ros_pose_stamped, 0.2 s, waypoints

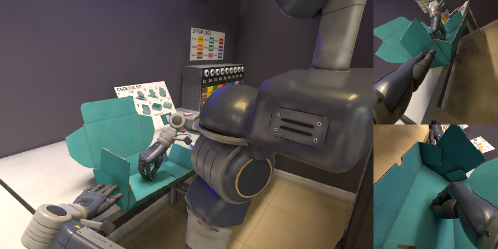R 533 49 896, 1 11 -99, 5 99 11, 0, tips 13 50 121, 21 46 124, 4 49 124, -13 51 122, -28 53 109. L 444 278 888, 27 -31 -91, -59 69 -42, 28, tips 55 -104 74, 27 -143 97, 4 -151 106, -18 -145 97, -40 -123 85. Base. Camera -110 499 1368, 68 -66 -31, -69 -72 4
right_pose: {position: {x: 0.5326, y: 0.0494, z: 0.8956}, orientation: {x: 0.023, y: 0.998, z: 0.053, w: 0.002}}
right_gripper: {position: 0.0000}
right_thumb: {thumb_x: 0.0132, thumb_y: 0.0501, thumb_z: 0.1212}
right_index: {index_x: 0.0214, index_y: 0.0464, index_z: 0.1238}
right_middle: {middle_x: 0.0038, middle_y: 0.0492, middle_z: 0.1238}
right_ring: {ring_x: -0.0126, ring_y: 0.0508, ring_z: 0.1220}
right_little: {little_x: -0.0276, little_y: 0.0528, little_z: 0.1094}
left_pose: {position: {x: 0.4442, y: 0.2776, z: 0.8879}, orientation: {x: -0.340, y: 0.916, z: -0.199, w: 0.076}}
left_gripper: {position: 0.0279}
left_thumb: {thumb_x: 0.0552, thumb_y: -0.1041, thumb_z: 0.0742}
left_index: {index_x: 0.0267, index_y: -0.1434, index_z: 0.0967}
left_middle: {middle_x: 0.0040, middle_y: -0.1505, middle_z: 0.1058}
left_ring: {ring_x: -0.0179, ring_y: -0.1448, ring_z: 0.0974}
left_little: {little_x: -0.0399, little_y: -0.1231, little_z: 0.0848}
base: {forward: 0.0000, left: 0.0000, turn_left: 0.000}

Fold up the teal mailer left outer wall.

right_pose: {position: {x: 0.5315, y: 0.0467, z: 0.8810}, orientation: {x: 0.022, y: 0.999, z: 0.045, w: -0.001}}
right_thumb: {thumb_x: 0.0194, thumb_y: 0.0751, thumb_z: 0.1055}
right_index: {index_x: 0.0189, index_y: 0.0315, index_z: 0.1162}
right_middle: {middle_x: 0.0048, middle_y: 0.0408, middle_z: 0.1201}
right_ring: {ring_x: -0.0126, ring_y: 0.0517, ring_z: 0.1220}
right_little: {little_x: -0.0275, little_y: 0.0528, little_z: 0.1094}
left_pose: {position: {x: 0.4443, y: 0.2791, z: 0.8859}, orientation: {x: -0.342, y: 0.916, z: -0.195, w: 0.075}}
left_gripper: {position: 0.0275}
left_thumb: {thumb_x: 0.0557, thumb_y: -0.1036, thumb_z: 0.0742}
left_index: {index_x: 0.0286, index_y: -0.1424, index_z: 0.0981}
left_middle: {middle_x: 0.0040, middle_y: -0.1534, middle_z: 0.1017}
left_ring: {ring_x: -0.0179, ring_y: -0.1446, ring_z: 0.0966}
left_little: {little_x: -0.0402, little_y: -0.1230, little_z: 0.0848}
base: {forward: 0.0001, left: 0.0000, turn_left: 0.000}
